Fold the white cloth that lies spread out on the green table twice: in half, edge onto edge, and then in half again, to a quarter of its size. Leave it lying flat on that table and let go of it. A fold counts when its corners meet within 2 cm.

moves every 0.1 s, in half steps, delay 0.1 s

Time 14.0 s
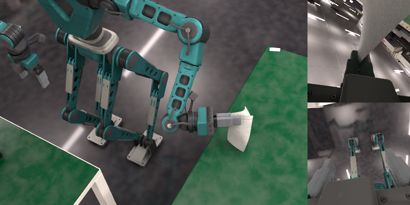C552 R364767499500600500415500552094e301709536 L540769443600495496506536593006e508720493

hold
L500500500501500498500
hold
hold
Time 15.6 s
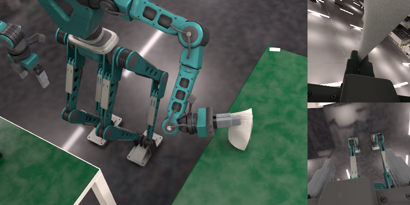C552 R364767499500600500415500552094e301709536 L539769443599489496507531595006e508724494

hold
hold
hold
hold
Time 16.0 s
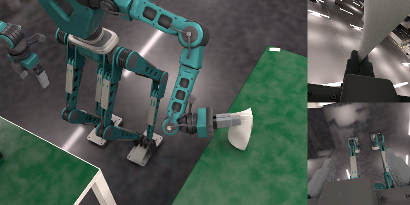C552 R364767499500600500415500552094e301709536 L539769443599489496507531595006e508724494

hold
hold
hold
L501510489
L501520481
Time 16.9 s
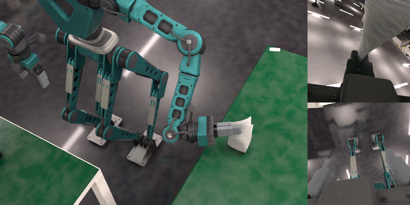C552 R364767499500600500415500552094e301709536 L539774437599490496507531595006e506733494

L498522467500502513500
L499520469499500517500
L498516473496500522500
L497512478493500525500
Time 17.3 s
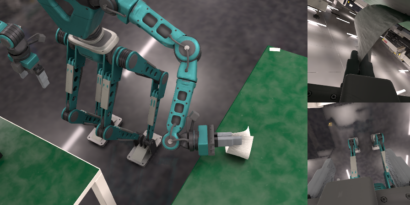C552 R364767498500600500415500552094e301709536 L539779430600501496503532595006e502739492

L498506488494500516500
hold
hold
hold
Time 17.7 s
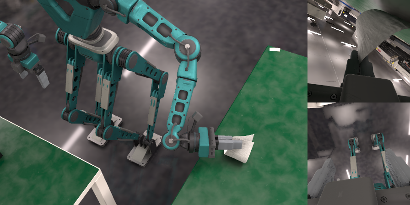C552 R364767498500600500415500553094e301709536 L539780428599511496500535594006e502738492

hold
L500500500
hold
hold
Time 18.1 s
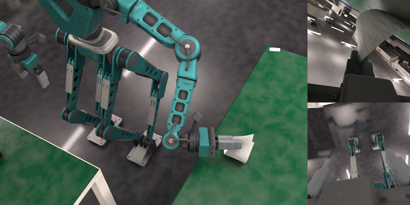C552 R364767499500600500415500553094e301709536 L539780428599510496500535594006e502738492

hold
L499506490495500512500
L499512482489498524500
L499516477481496527500
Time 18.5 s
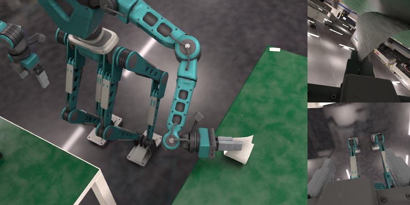C552 R364767499500600500415500552094e301709536 L539781427599517496498538593006e502738492

L499518475476494524500
L499518477472492519500
L500516479471490513500
L499514482469490507500
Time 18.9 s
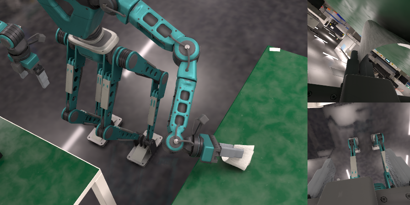C552 R364767499500600500415500552094e301709536 L539785422595532496486553583006e501740491

L497514484467490508500
L500514485467488508500
L500512485469488507500
L498514486468488505500
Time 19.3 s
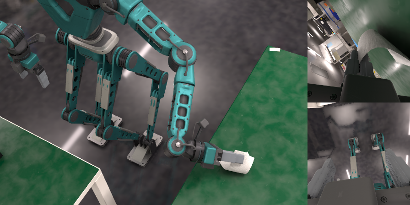C552 R364767499500600500415500552094e301709536 L538788418593536496475571566006e497744489

L500512485466488506500
L500514487468486505500
L500512485468486505500
L498512486468488505500
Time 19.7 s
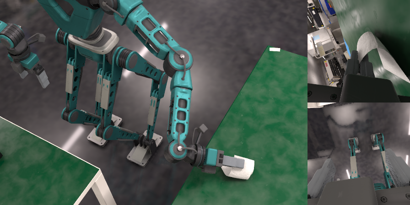C552 R364767499500600500415500552094e301709536 L538791415592539496466583544006e493747488

L498512488468488505500
L498512488470486503500
L498512488470484503500
L499510490470486503500
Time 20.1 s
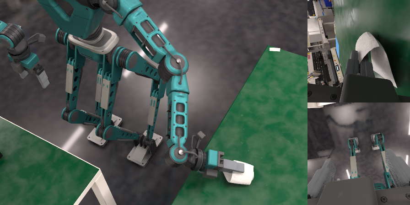C552 R364767499500600500415500552094e301709536 L538794412591541496460590519006e489750485

L500510492474490504500
L500506494486494502500
hold
hold
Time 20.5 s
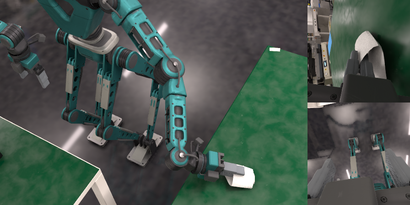C552 R364767498500600500415500552094e301709536 L538795410590542496458591502006e486751483

hold
L495500504500492500500
L487500506500486500500
L483500505500484500500
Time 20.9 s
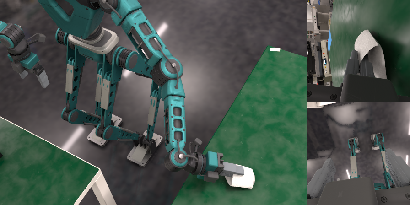C552 R364767499500600500415500553094e301709536 L537795411590543500457590500006e484751482

L483500507500482500500
L485500507500482500500
L485500505500486500500
L490498503499492498500
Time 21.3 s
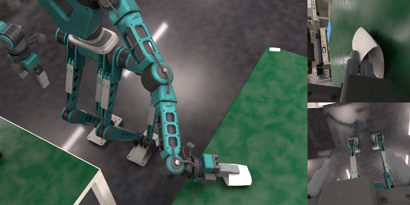C552 R364767498500600500415500552094e301709536 L534795412590543511458590495006e476750476

hold
hold
hold
hold
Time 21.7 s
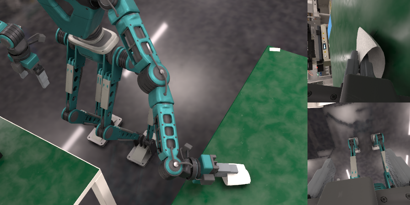C552 R364767499500600500415500552094e301709536 L533795413590542513459591494006e473749474

hold
L500498500500500500510
L502496499
L500496500
L498496499
L487498498
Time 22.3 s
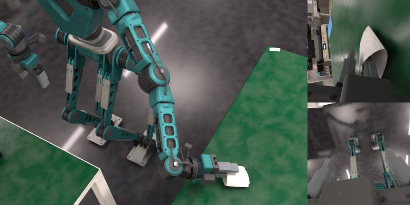C552 R364767499500600500415500552094e301709536 L533795412590542513459591494016e474749475

L476500497
L465500496
L458500494
L452500494
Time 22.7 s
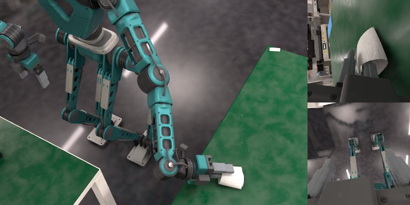C552 R364767499500600500415500553094e301709536 L528794412590542513459591494016e473750475

L448496493
L448490493
L450482492
L452470494
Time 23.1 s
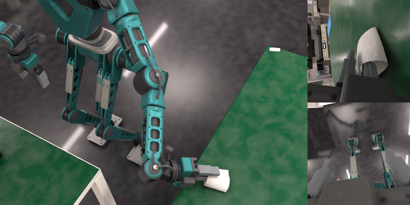C552 R364767498500600500415500552094e301709536 L517793410590542513459591494016e469751474

L458460494
L472454496
L480458498
L491476498
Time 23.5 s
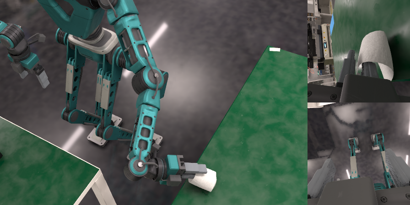C552 R364767499500600500415500552094e301709536 L508785409590542513459591494016e469751474

L498492501
hold
hold
hold
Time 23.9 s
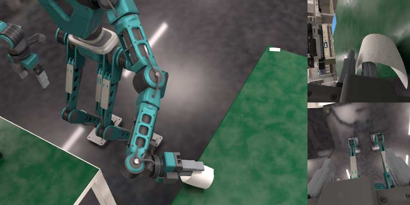C552 R364767499500600500415500552094e301709536 L506782409590542513459591494016e469750474

hold
hold
hold
hold
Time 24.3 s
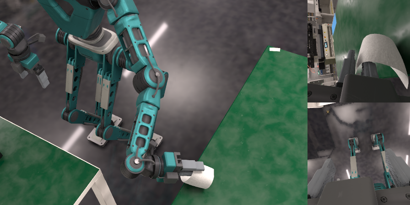C552 R364767499500600500415500552094e301709536 L506782409590542513459591494016e469750474

hold
L499502498500500500493
L498504499500500500484
L498504499
L498504501
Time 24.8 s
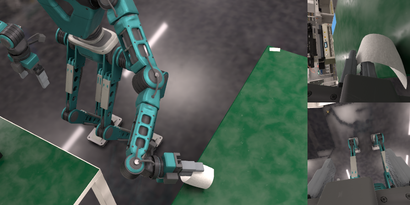C552 R364767499500600500415500552094e301709536 L506782408590542513459591494008e469750473

hold
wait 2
L502500499
L511500501
L520500502
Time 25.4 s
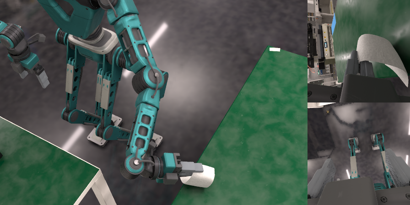C552 R364767499500600500415500552094e301709536 L506783409590542513459591494006e469750473

L530502503501502502500
L539504505500506500500
L546510507500508500500
L548516508500510500500
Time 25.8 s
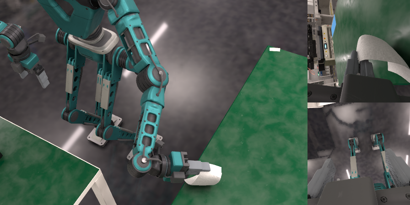C552 R364767499500600500415500552094e301709536 L512783409590542511458591495006e473751475

L548520508500510500500
L548524506500510500500
L548526506498510501500
L546528507498510501500e533496519
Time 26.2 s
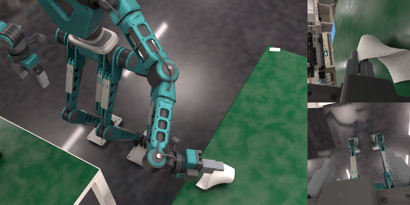C552 R364767499500600500415500552094e301709536 L523788411591542505458591498006e481752481

L546524507500508500500
L546522507
L544520508
L542514506
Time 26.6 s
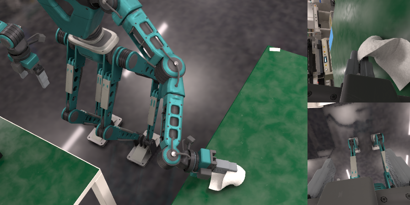C552 R364767499500600500415500553094e301709536 L534793413591542499458591500006e486751484

L533508505
L524502503
hold
L502500501
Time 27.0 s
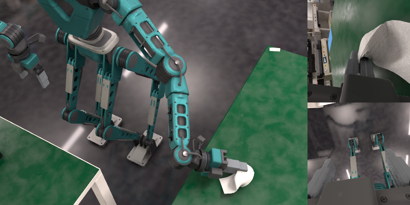C552 R364767499500600500415500553094e301709536 L541795414591542499458591500006e487750484

hold
hold
L501480504
L504460507
